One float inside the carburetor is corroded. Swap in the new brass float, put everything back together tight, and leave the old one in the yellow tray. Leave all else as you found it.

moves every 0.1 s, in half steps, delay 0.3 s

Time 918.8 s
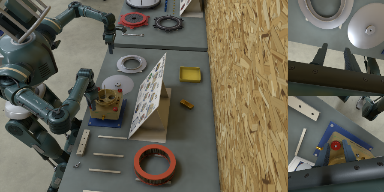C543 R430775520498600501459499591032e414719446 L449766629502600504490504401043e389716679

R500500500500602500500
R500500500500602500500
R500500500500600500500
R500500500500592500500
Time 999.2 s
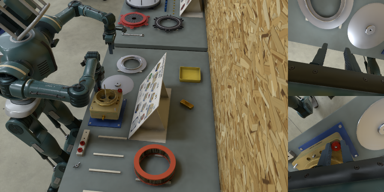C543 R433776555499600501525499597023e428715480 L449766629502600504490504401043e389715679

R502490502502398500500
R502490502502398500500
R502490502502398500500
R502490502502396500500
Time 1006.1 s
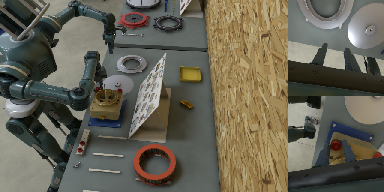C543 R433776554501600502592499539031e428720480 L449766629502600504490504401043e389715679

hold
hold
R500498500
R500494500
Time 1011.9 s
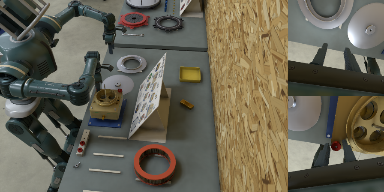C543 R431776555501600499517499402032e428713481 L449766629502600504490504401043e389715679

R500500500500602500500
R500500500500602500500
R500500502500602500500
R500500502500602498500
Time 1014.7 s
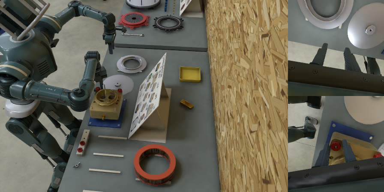C543 R433775555501600501592499539032e427722480 L449766629502600504490504401043e389715679

hold
R500494500
R500490500
R500490500500490500500
R500490500500474500500
R500490500500452500500
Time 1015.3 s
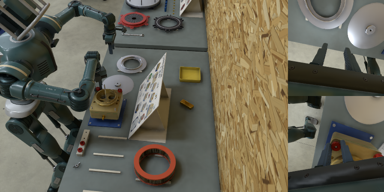C543 R433775554500600501592499539023e428722480 L449766629502600504490504401043e389715679

R500490500500432500500
R500490500500414500500
R500490500500404500500
R500490500500398500500
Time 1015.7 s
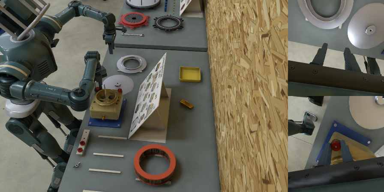C543 R433775555500600501582499557023e428721480 L449766629502600504490504401043e389715679

R500490502500398500500
R500490502500398500500
R500490502502396500500
R500490502502398500500
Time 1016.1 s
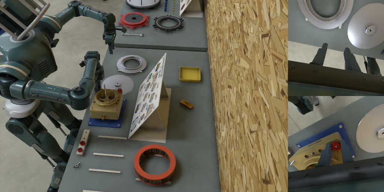C543 R433775555499600501525499597023e428719480 L449766629502600504490504401043e389715679

R500490502500398500500
R500490502500396500500
R500490502502398500500
R500490502502398500500
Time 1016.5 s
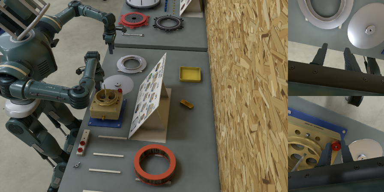C543 R433775556498600500450499586023e428718480 L449766629502600504490504401043e389715679

R500490504500398500500
R500492502500398500500
R500500502500398500500
R500502502500398502500
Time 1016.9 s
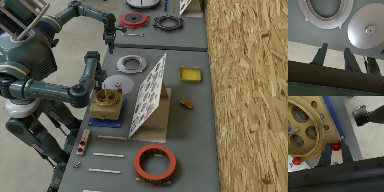C543 R433775556499600499403499525023e428716480 L449766629502600504490504401043e389715679

R500502502500398502500
R498504502502398500500
R498504500502398500500
R498504500500398500500
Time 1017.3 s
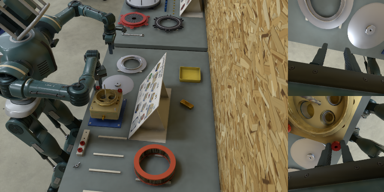C543 R432774556500600498414499449023e428714481 L449766629502600504490504401043e389715679

R500504500500396500500
R500502500500398502500
R500502500498398502500
R500502500498396500500
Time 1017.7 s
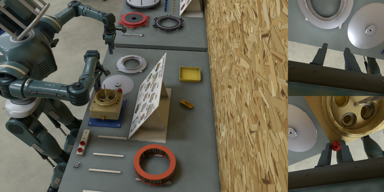C543 R431774555502600499475499403023e428713480 L449766629502600504490504401043e389715679

R500502500500400500500
R500500500500410500500
R500500500500422500500
R498500500500444500500
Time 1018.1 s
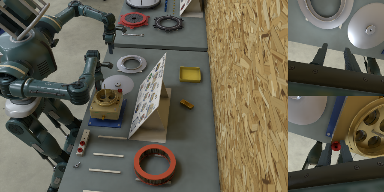C543 R432774555501600499551499414023e429712481 L449766629502600504490504401043e389715679

R500500500500466500500
R500500500500484500500
hold
hold
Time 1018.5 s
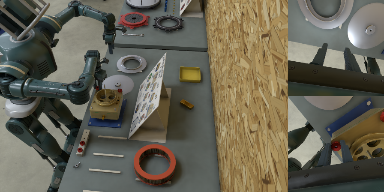C543 R432774555501600500590499456023e429712481 L449766629502600504490504401043e389715679

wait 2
R500496500
R500492500
R500490500
R500488500
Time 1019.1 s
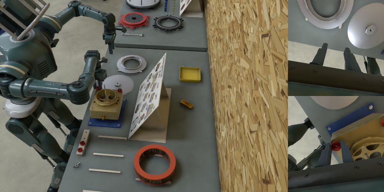C543 R432774555501600501593499462023e429712481 L449766629502600504490504401043e389715679

R500488498
R500486496500502500500
R497486492500506500500
R493486487500514500500
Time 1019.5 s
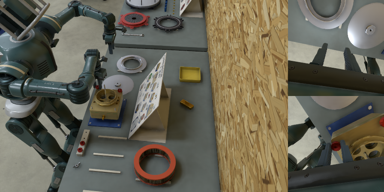C543 R432772555501600501593499462023e429711481 L449766629502600504490504401043e389715679

R490484481500520500500
R487482473500524500500
R487484469500528500500
R487486469500530500500
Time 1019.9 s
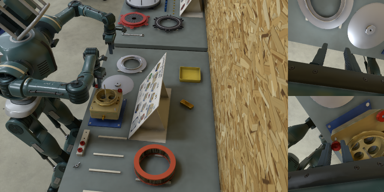C543 R431769553501600501590499457023e428709479 L449766629502600504490504401043e389715679

R489488471500530500500
R491492469500532500500
R491494469500534502500
R493498469500534502500
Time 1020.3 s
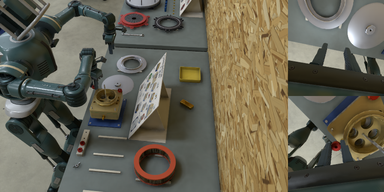C543 R428765547502600501580499440023e427707472 L449766629502600504490504401043e389715679

R497500468498534500500
R495502468498536500500
R495502468500536500500
R495502466500536500500
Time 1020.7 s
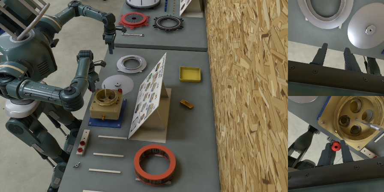C543 R426764540502600500562499421023e424707465 L449766629502600504490504401043e389715679

R495502466500536500500
R497502466500536500500
R495502468500536500500e483494469
R495500468500536500500
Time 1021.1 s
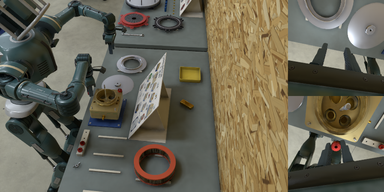C543 R425764532502600499534499406023e421707456 L449766629502600504490504401043e389715679

R497500466500536500500
R497502466498536502500
R495502468498536502500
R495502468500536500500
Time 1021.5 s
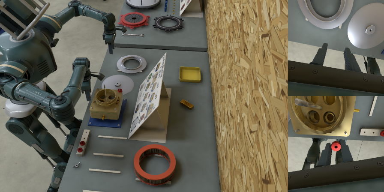C543 R424765526502600499510499401023e418706451 L449766629502600504490504401043e389714679

R495502466500536498500
R497500466500536500500
R495500468500536500500
R495500468500536500500
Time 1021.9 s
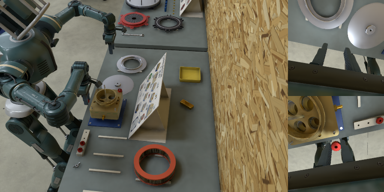C543 R423765519501600499482499402023e413706444 L449766629502600504490504401043e389714679

R497502468500536500500
R495504470500536500500
R495506470498534500500
R497510472498534500500
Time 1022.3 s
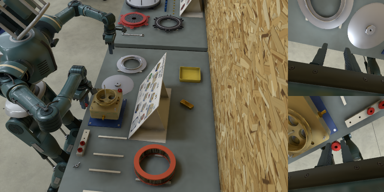C543 R422765512501600499455499411023e407707438 L449766629502600504490504401043e389714679

R498514474500534500500
R498516476500532500500
R500518478500532500500
R500520478500532500500
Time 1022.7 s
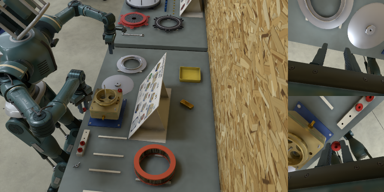C543 R421767505500600498433499426023e402708433 L449766629502600504490504401043e389714679

R500520478500534500500
R498520478500534500500
R498520478500532500500
R498520478500532500500
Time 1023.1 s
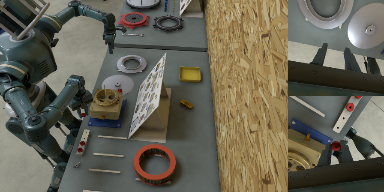C543 R421771500500600498416499445023e397710429 L449766629502600504490504401043e389714679

R498520478500532500500
R498520478500532500500
R500520478500534498500e481496490
R500520478500534498500
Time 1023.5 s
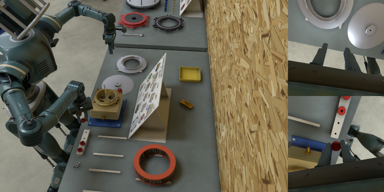C543 R421775496499600498405499468023e392712426 L449766629502600504490504401043e389714679

R500518480500532500500
R498522480500528500500
R498524484500524500500
R499524488500518500500
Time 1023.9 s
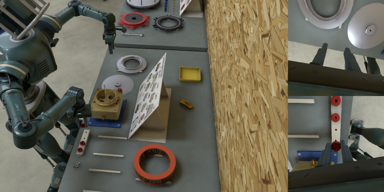C543 R421780491499600499400499494023e388713423 L449766629502600504490504401043e389714679

R499528492500510500500
R500530496500504500500
R500532500
R500528502
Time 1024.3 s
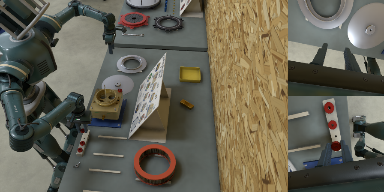C543 R421785487499600499401499513023e384715422 L449766629502600504490504401043e389714679

R500526500
R500520500
R500514500
R500510500
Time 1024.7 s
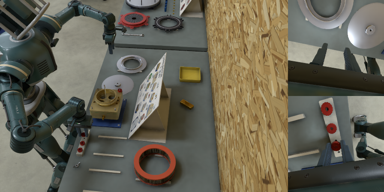C543 R421792487499600499401499514023e385718423 L449766629502600504490504401043e389714679

R500506500
R500504500
hold
hold
